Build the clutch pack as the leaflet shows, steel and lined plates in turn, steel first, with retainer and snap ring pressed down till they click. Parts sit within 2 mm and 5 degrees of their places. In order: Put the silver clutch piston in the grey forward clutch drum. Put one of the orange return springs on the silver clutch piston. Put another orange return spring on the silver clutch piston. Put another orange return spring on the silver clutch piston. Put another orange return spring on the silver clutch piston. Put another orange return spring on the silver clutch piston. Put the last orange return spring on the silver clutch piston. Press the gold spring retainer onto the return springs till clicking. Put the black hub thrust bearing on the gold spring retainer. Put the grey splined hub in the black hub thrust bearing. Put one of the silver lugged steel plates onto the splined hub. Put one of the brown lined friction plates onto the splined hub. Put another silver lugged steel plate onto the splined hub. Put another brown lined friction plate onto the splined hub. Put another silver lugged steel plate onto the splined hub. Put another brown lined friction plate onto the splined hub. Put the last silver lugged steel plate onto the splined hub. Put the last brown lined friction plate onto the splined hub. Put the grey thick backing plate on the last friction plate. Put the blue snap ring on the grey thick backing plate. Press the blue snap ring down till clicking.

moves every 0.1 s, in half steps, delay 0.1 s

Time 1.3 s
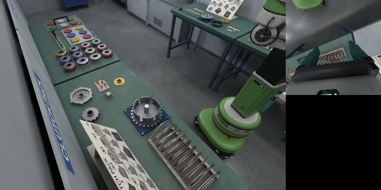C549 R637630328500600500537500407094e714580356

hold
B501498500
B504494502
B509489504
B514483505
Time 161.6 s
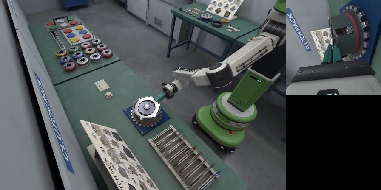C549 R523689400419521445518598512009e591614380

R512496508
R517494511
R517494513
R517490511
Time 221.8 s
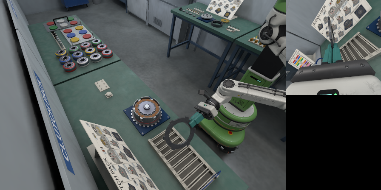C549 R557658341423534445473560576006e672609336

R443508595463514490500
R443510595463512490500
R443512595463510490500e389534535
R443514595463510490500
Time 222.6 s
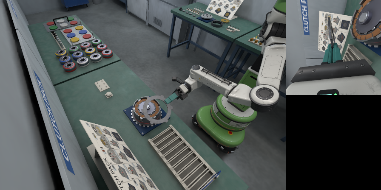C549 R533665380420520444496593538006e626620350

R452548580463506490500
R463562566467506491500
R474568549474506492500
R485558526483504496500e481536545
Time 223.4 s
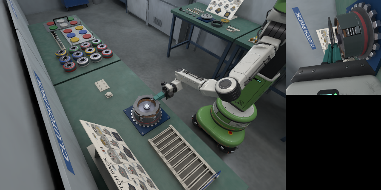C549 R521685400418511443509599506006e606631372

hold
R502502500497500505500
R504510501499500504510
R504516501498500502505
R502514500
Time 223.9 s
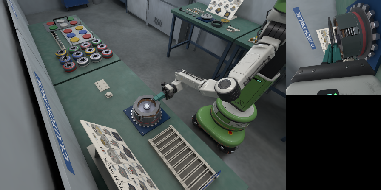C549 R522686400418510443508599506006e606632373

hold
R502502502
R505502505
R510498508
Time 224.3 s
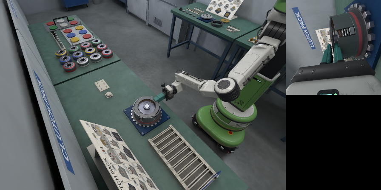C549 R522688400418510443508600505011e606633374

R515498513
R519498512
R521496514
R520496514
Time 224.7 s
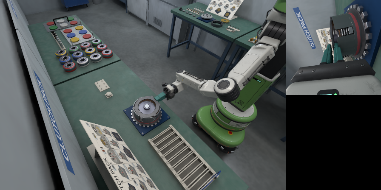C549 R524688401418509443508600505011e606633374

R517492513
R514490509
R509492504
hold
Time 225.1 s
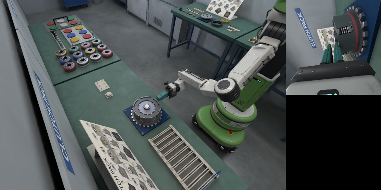C549 R528686404418509443508600505011e606633374

R500498500
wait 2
R506488501504500501507
R518476496511500504500
R536464480520498506500
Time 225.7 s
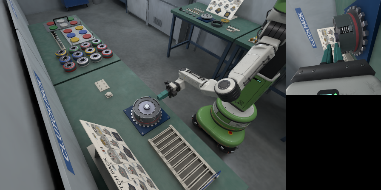C549 R529685404418510443507600506011e607633373

R553460462526496508500
R565462441531496511500
R567470426534494513500e589480421
R570480417536492513500
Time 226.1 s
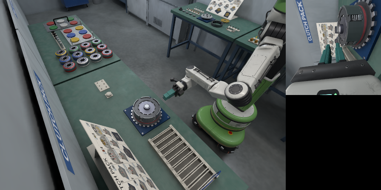C549 R538678397418515444502597524018e616628361

R569486415536492513500
R569490415536492513500
R567492413536492513500
R566494411536492513500e619460453
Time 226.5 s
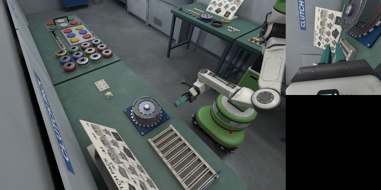C549 R553674380420522445491587548018e637623346

R564494410534490513500e623462462
R566496411533490511500
R564496412535488511500
R564496410535488511500
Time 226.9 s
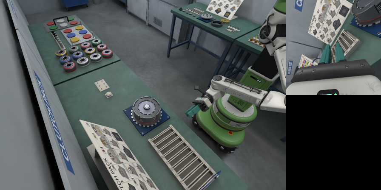C549 R567673361421529446480572567018e662615338

R564498408536488513500
R564498408534488513500
R561500406533486511500e606466515
R557502407533486509500e610484527
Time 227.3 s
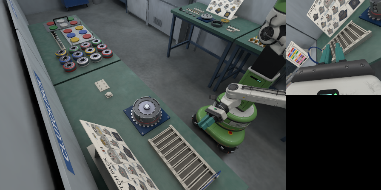C549 R580673343423536447468551580018e684604337

R557504405535486511500e604498536
R552504402533486511500e578490530
R546508402533484511500e547478516
R535514400533484509500e529486510
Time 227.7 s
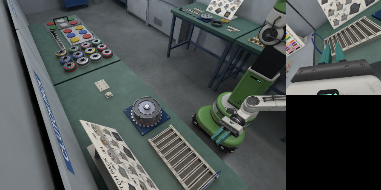C549 R592674323426543449456527586018e705601343

R523520403531484510500e507498503
R505526411526486508500
R486528427520488506500
R479524449511494504500
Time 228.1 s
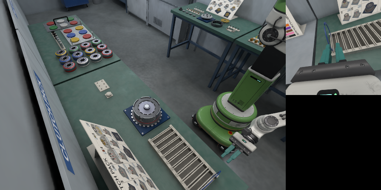C549 R596678303428549450446505584018e706600343

R479518472504498501500
R487510489
hold
hold
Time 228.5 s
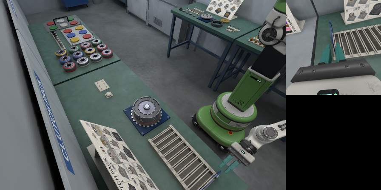C549 R593682295429550451443500582018e699601340

hold
R500500500
R498502498
R495504497
R495506495
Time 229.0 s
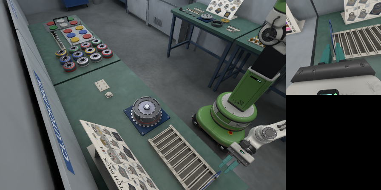C549 R592683295429550451443500582018e699601340

R495506495500498500500
R493504497
R493502497500500500482
R495502497
